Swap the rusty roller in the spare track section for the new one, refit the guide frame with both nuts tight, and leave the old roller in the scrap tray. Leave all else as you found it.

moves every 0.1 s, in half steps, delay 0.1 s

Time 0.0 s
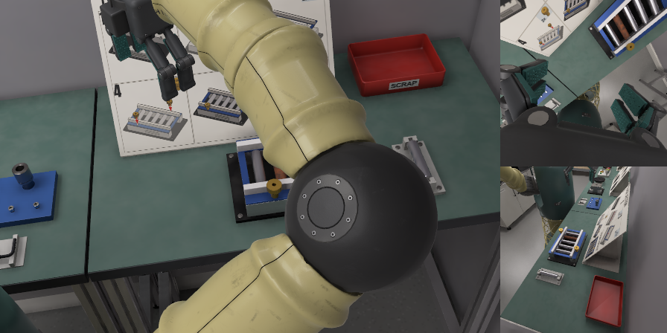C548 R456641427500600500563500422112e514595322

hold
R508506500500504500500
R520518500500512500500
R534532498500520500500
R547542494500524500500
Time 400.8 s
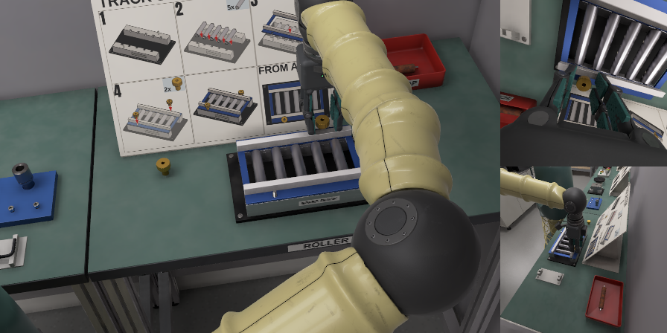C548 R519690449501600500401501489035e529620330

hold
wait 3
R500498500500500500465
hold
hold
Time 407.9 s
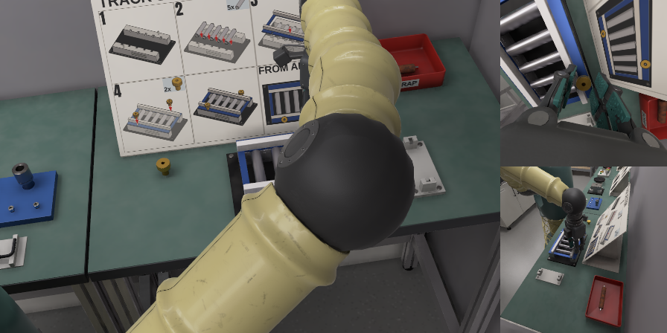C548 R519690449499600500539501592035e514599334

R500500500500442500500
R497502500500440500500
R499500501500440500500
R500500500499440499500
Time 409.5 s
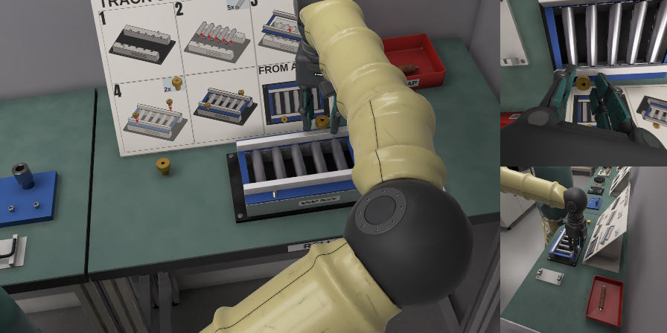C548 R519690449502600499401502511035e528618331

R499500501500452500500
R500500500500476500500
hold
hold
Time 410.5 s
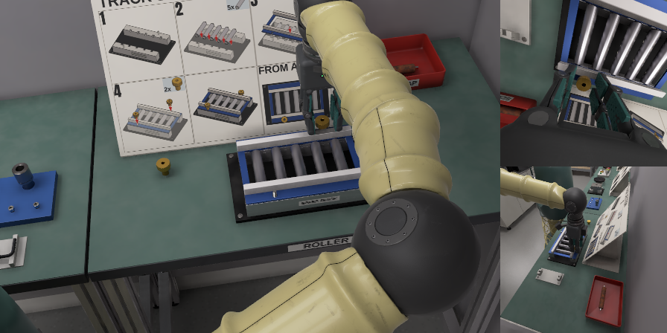C548 R519690449502600499401502489035e529620330

hold
hold
R500500500
hold
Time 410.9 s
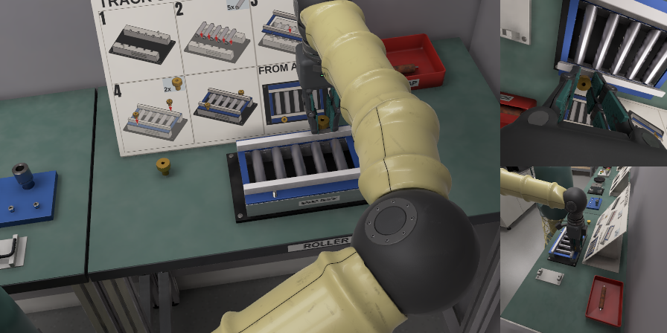C548 R519690449502600499401502489022e529620330

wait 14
R500500500500516500500
R500500500500546500500
R500500500500570500500
R500500500500576500500
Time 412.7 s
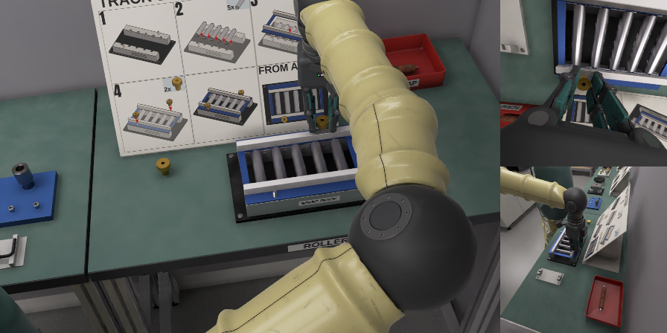C548 R519690449501600499402501520022e527617331

R499500501500576500500
R499500501500578500500
R499500501500578500500
R499500501500578500500
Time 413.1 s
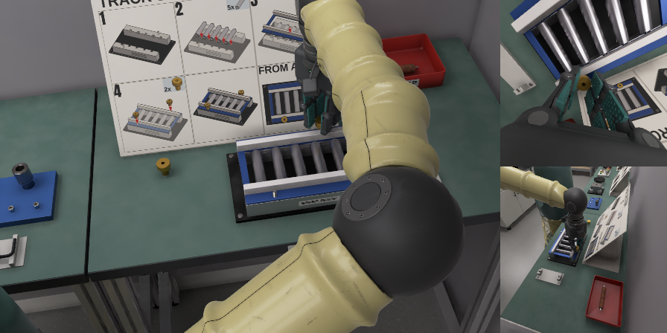C548 R519690449500600498431501572022e524612332

R499500501500578500500
R499500501500576500500
R499500501500576500500
R500500500500578500500
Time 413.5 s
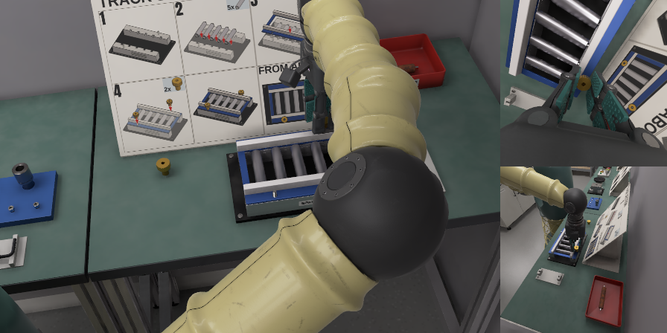C548 R519690449499600499483501599022e519606333

R500500500500578500500
R499500501500578500500
R499500501500576500500
R499500501500576500500
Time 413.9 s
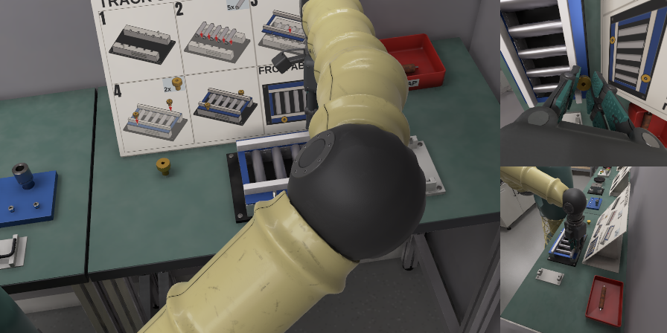C548 R519690449498600499541501591022e513600334

R499500501501578499500
R499500501500578500500
R499500501500576500500
R499500501500576500500
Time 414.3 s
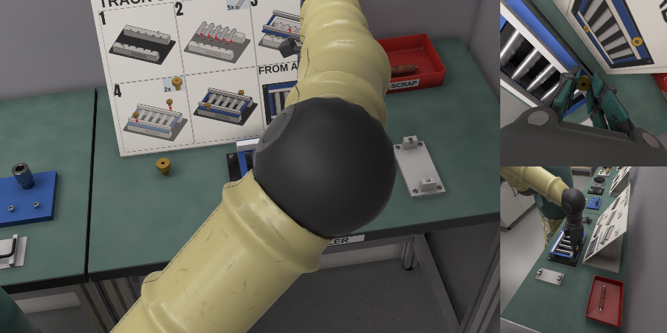C548 R519690449498600501585501552022e507593336

R497500500499578499500
R499500501499562499500
R499500501500530500500
R500500500500508500500
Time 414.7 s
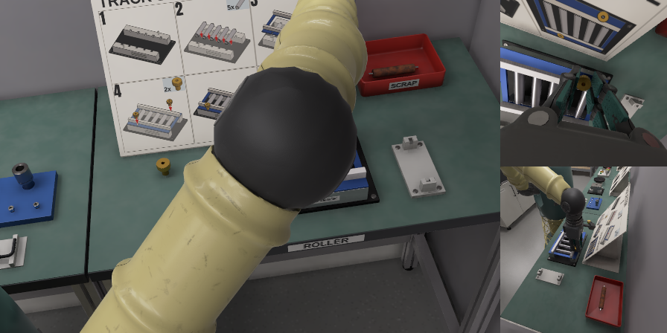C548 R519690449499600501599501511022e500588339

hold
hold
R500500500500500500514
R499500501500500500513
hold
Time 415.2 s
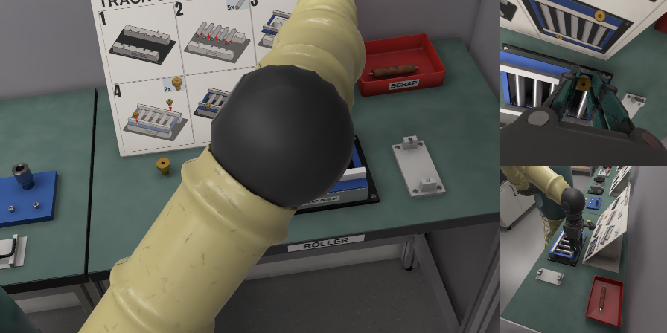C548 R519690449499600501599501510038e500588339

hold
hold
hold
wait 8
R500500500500488500500
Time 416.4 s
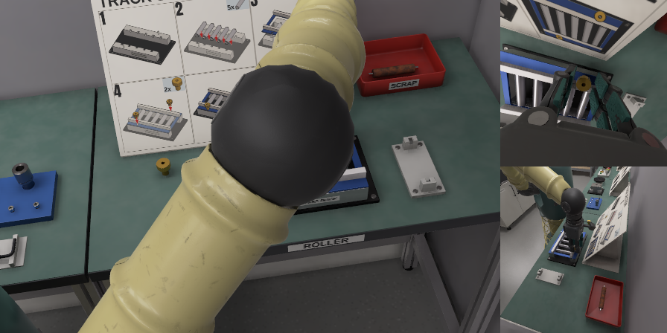C548 R519690449499600501599501510035e500588339

R500500500500464500500
R499500499500446500500
R500500500500440500500
R500498500500440500500
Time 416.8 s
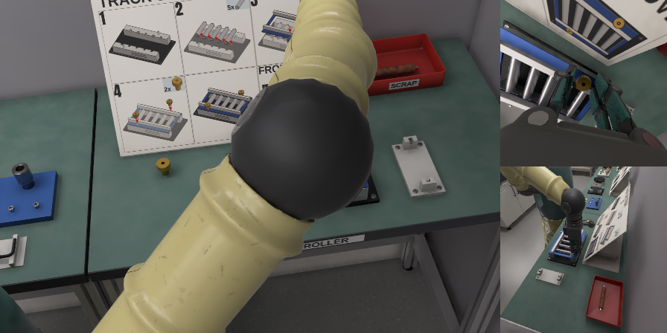C548 R519690449499600501589501545035e505592337

R500500500500440500500
R500500500500440500500
R500500500500440500500
R499500501500440500500
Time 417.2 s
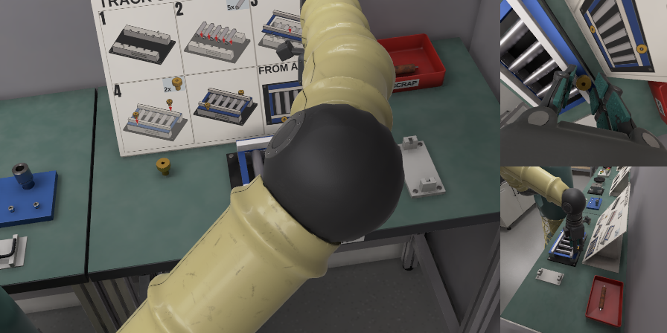C548 R520690449499600500559501580035e511597334

R497500500500442500500
R499500499500442500500
R500500500500440500500
R499502501500440500500
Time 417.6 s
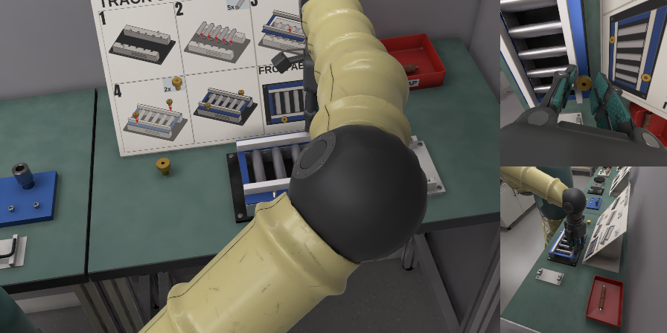C548 R519690449499600499517501598035e516603333

R500500500500440500500
R499498499500440500500
R499500499500440500500
R499500501499440499500
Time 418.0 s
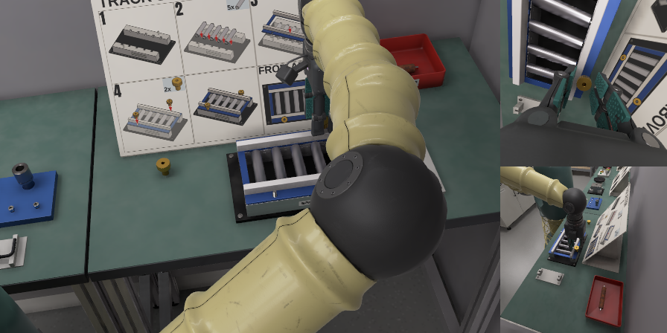C548 R519690449499600499471501596035e521607332

R499500501499440499500
R500500500500442500500
R500500500500442500500
R500502500500440500500
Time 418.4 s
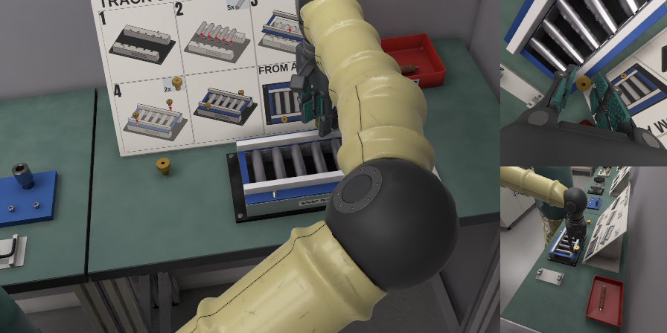C548 R519690449501600498432502573035e524612332

R499500501500440500500
R500500500500440500500
R500500500500440500500
R500500500499440501500
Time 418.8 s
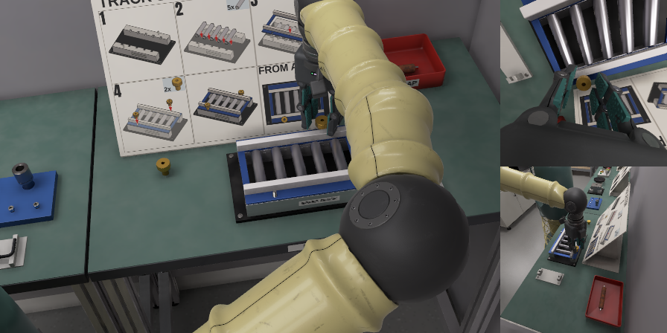C548 R519690449501600499406502534035e527616331

R500498500500440500500
R500500500500440500500
R500500500500452500500
R499500501500476500500
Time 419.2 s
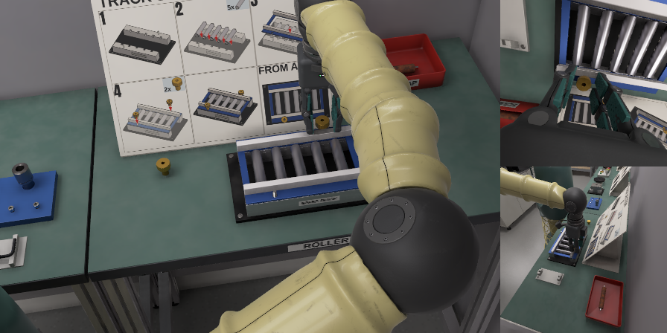C548 R520690449502600499400502492035e529620330

hold
hold
hold
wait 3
R500500500500500500465
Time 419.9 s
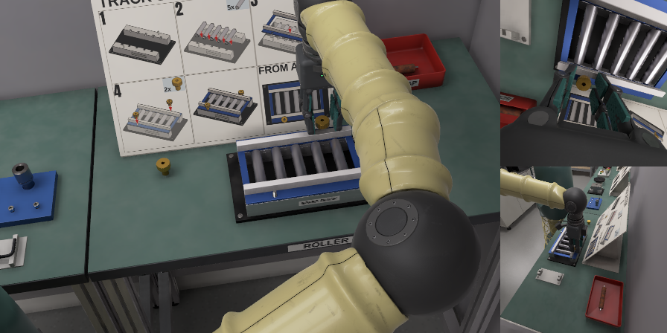C548 R519690449501600499401501489035e529621330

hold
hold
hold
hold
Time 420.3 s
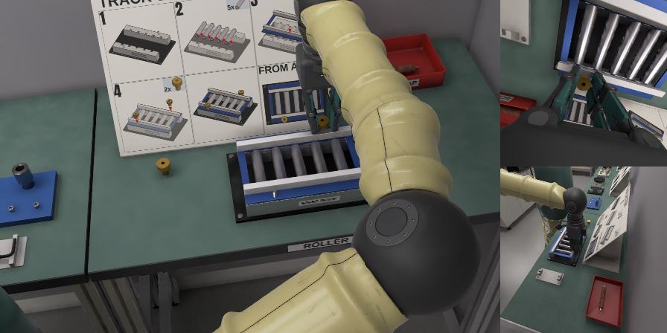C548 R519690449501600499401501489022e529621330

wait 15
R499500501500516500500
R499500501500546500500
R500500500500570500500
R500500500500576500500
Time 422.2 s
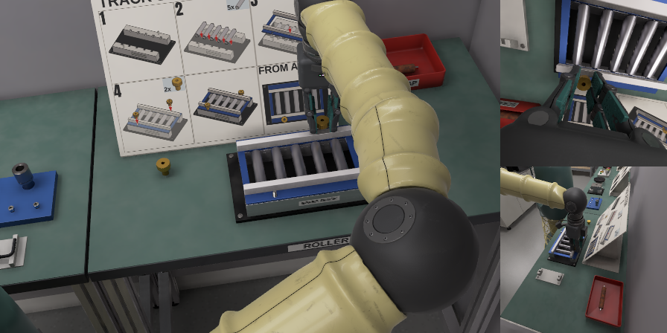C548 R519690449501600499401501513022e528618331

R500500500500576500500
R497500500500578500500
R497500500500578500500
R497500500500578500500
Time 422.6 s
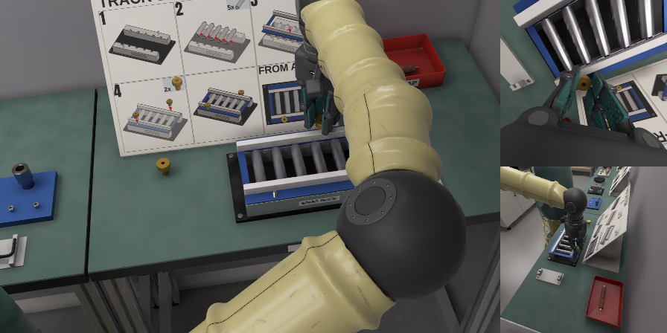C548 R519690449500600499426501567022e524612332

R499500501500578500500
R499500501500576500500
R499500501500576500500
R499500501500578500500
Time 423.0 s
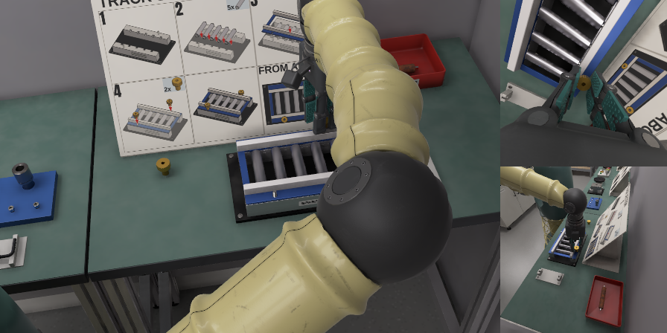C548 R519690449499600499476501597022e519606333

R499500501500578500500
R499500501500576500500
R499500501500576500500
R499500501500578500500
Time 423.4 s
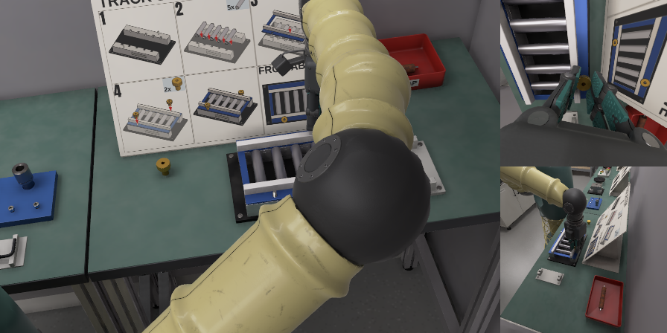C548 R519690449499600499535501594022e514600334

R499500501500578500500
R499500501500578500500
R499500501500578500500
R499500501500576500500
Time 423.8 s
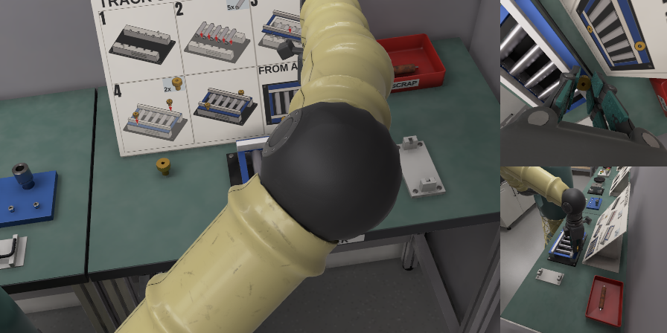C548 R519690449498600501582501557022e507593336

R499500501500576500500
R499500501500562500500
R499500501500532500500
hold
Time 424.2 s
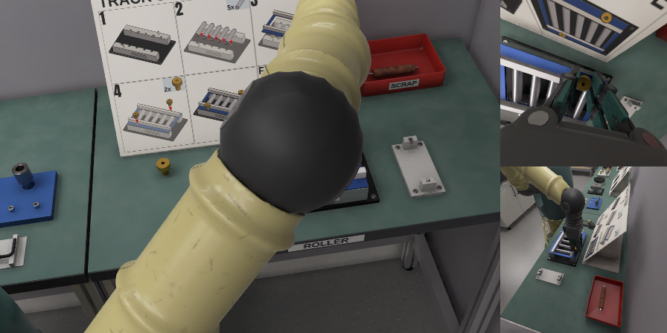C548 R519690449499600501599501511022e500588338

hold
R499500501500498500514e491496506
R499500501500498500513
hold
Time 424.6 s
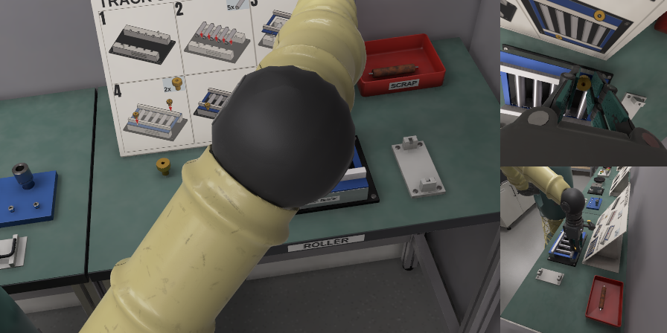C548 R519690449499600501599501510038e499588339

hold
hold
hold
hold
hold
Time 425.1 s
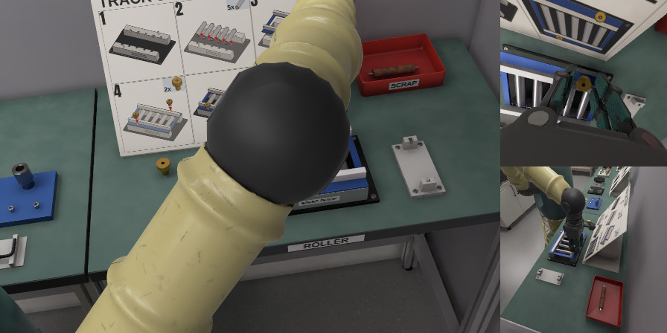C548 R519690450499600501599501511035e499588339

hold
hold
hold
R500498500500500500465
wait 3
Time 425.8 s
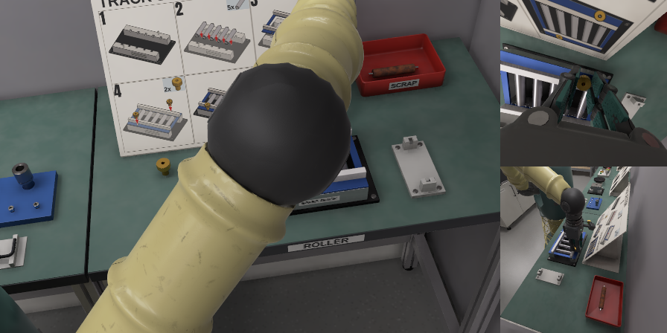C548 R519690449499600501599501511022e499588339

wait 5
R499500499
hold
hold
hold
R499500501
hold
hold
R500500500
hold
hold
hold
R500500500500500500515
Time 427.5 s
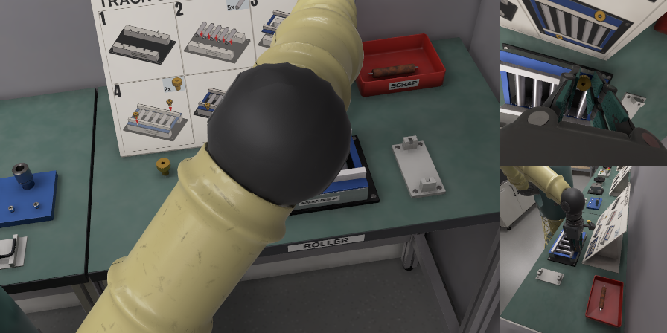C548 R519690449499600501599501511022e499588339

R500500500500500500513
hold
hold
hold
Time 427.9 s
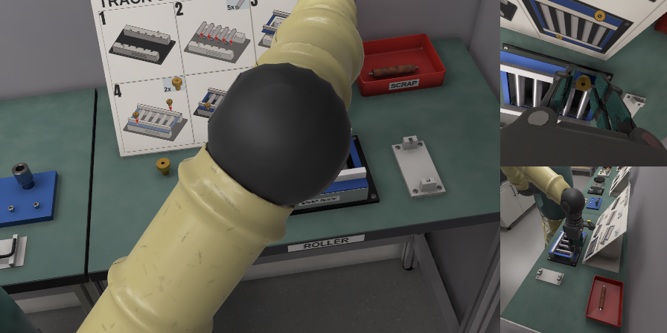C548 R520690449499600501599501511035e499588339

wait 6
R499500501500488500500
R499500501500464500500
R500500500500446500500
R501500499501440499500
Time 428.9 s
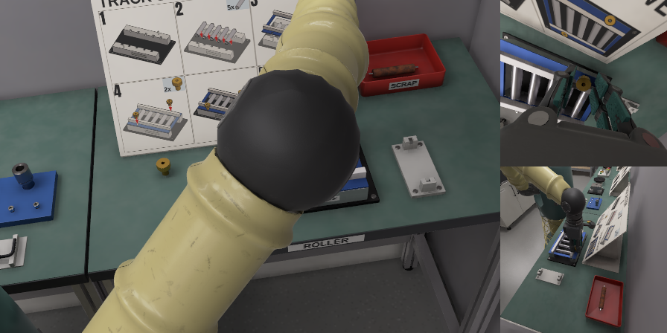C548 R519690449498600501594501534035e503590337

R500500500501440499500
R499500499500440500500
R500500500500440500500
R500500500501440499500
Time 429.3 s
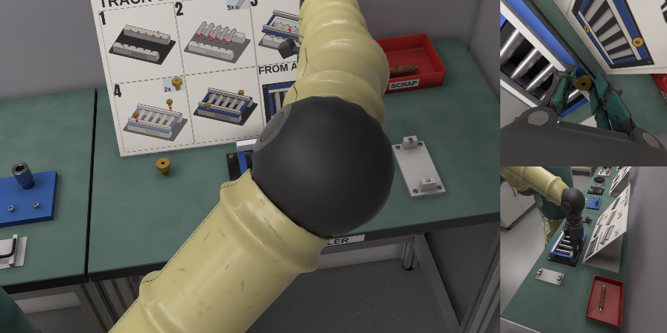C548 R520690449499600501568500573035e510595335

R499500499501440499500
R497498500500440500500
R499500501500442500500
R500502503500442500500
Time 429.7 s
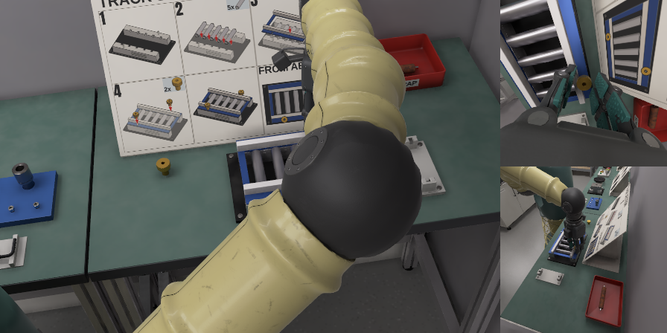C548 R519690449499600501529499596035e515601333

R500500500500440500500
R500500500501440499500
R499500499501440499500
R497500500500440500500
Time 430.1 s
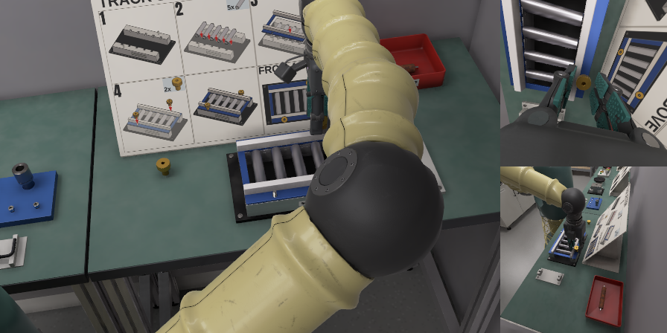C548 R519690449499600501482499598035e520606331

R499498501500440500500
R500500500500440500500
R501500499500440500500
R500500500501442499500
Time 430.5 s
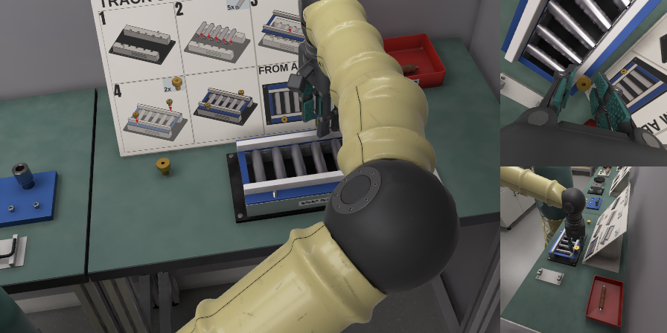C548 R519689449499600500440499580035e524611330

R500502500501442499500
R499500501500440500500
R501500501500440500500
R500500500500440500500
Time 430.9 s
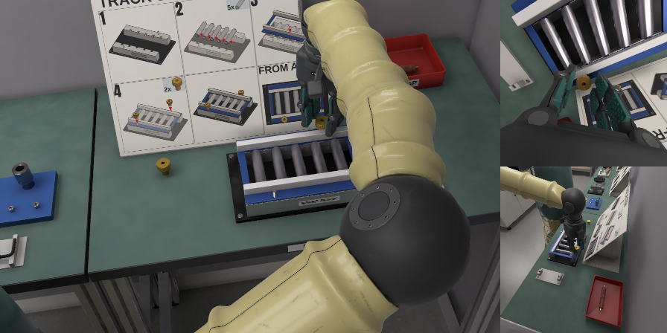C548 R520690449499600501411499545035e527616330

R497500500501440499500
R497500500501440499500
R500500500500440500500
R500498500500452500500
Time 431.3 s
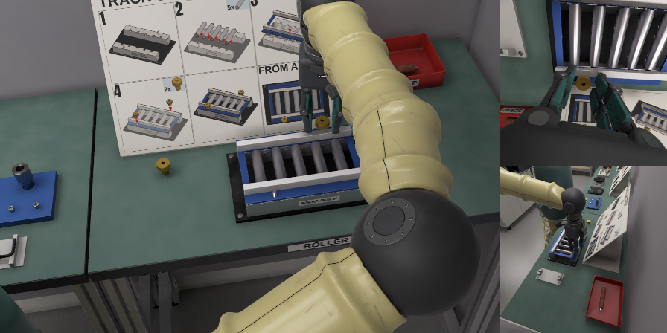C548 R519690449499600501400499500035e529620329

R499500501500476500500
hold
hold
hold
